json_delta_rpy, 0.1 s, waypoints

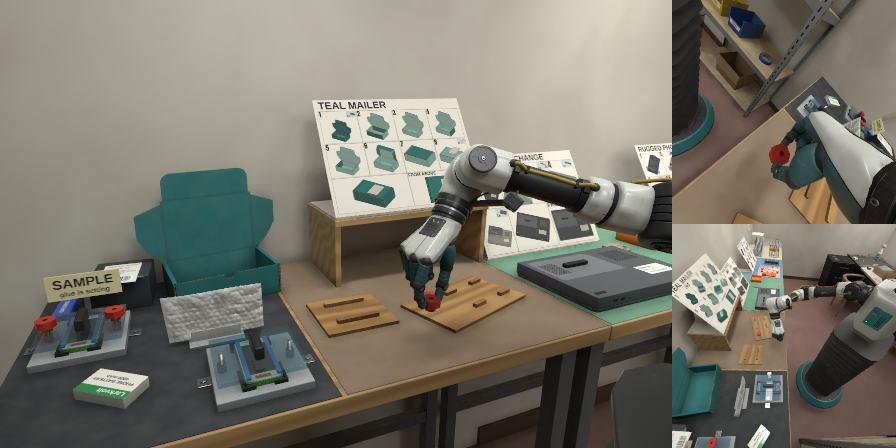R 403 -355 101, 0 0 -100, 38 93 0, 15, tips 15 26 124, 15 68 125, 6 45 63, -10 43 56, -22 41 51. Base. Camera 208 323 427, 47 -84 -27, -88 -48 -1

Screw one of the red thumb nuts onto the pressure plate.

{"arm": {"position": {"x": -0.1, "y": -0.9, "z": -0.2}, "rotation": {"roll": 0.2, "pitch": 0.1, "yaw": -0.5}, "grip": 0.00, "thumb": {"thumb_x": 1.0, "thumb_y": 10.1, "thumb_z": -2.5}, "index": {"index_x": 1.3, "index_y": -9.7, "index_z": -2.5}, "middle": {"middle_x": 0.0, "middle_y": 0.0, "middle_z": -0.1}, "ring": {"ring_x": -0.1, "ring_y": 0.3, "ring_z": -0.1}, "little": {"little_x": 1.0, "little_y": -1.3, "little_z": 1.3}}, "base": {"forward": 2.8, "left": 27.3, "turn_left": 0.0}}
